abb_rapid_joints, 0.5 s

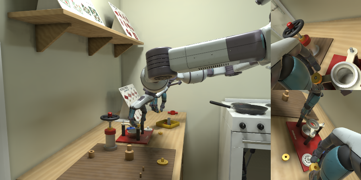R joints 73 66 -67 97 94 -50 -31, 686 -350 144, 0 0 -100, 61 79 0, 17, tips 22 39 153, 33 77 154, 8 75 154. L joints 97 8 -102 81 57 -101 135, 732 -79 115, 0 -1 -100, -53 -85 1, 32, tips 21 -31 153, 33 -84 155, 9 -84 154. Torso joints 524. Base. Camera 281 1089 457, 37 -92 -12, -93 -37 -1
T_ROB_R: MoveAbsJ [72.8,66.3,-67.1,97.3,94.3,-50.2,-30.9], vmax, fine, tool0;
T_ROB_R: g_MoveTo 16.8;
T_ROB_R: Set_thumb [21.6,38.7,152.9];
T_ROB_R: Set_index [33.3,76.7,154.1];
T_ROB_R: Set_middle [8.4,75.1,153.9];
T_ROB_L: MoveAbsJ [97.4,7.6,-102.4,81.3,56.7,-101.1,134.7], vmax, fine, tool0;
T_ROB_L: g_MoveTo 32.4;
T_ROB_L: Set_thumb [21.3,-31.2,152.7];
T_ROB_L: Set_index [33.2,-84.1,154.5];
T_ROB_L: Set_middle [9.3,-83.8,154.0];
Set_torso [524.0];
Set_base [0.0,0.0,0.0];

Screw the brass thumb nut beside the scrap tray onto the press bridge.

T_ROB_R: g_MoveTo 1.8;
T_ROB_R: Set_thumb [23.0,51.3,149.3];
T_ROB_R: Set_index [32.6,69.3,151.6];
T_ROB_R: Set_middle [8.3,70.1,152.0];
T_ROB_L: MoveAbsJ [97.2,6.9,-102.3,80.1,57.2,-102.4,135.2], vmax, fine, tool0;
T_ROB_L: g_MoveTo 30.3;
T_ROB_L: Set_thumb [21.3,-32.2,152.7];
T_ROB_L: Set_index [33.2,-82.1,154.5];
T_ROB_L: Set_middle [9.3,-81.8,154.0];
Set_base [0.1,0.0,0.0];
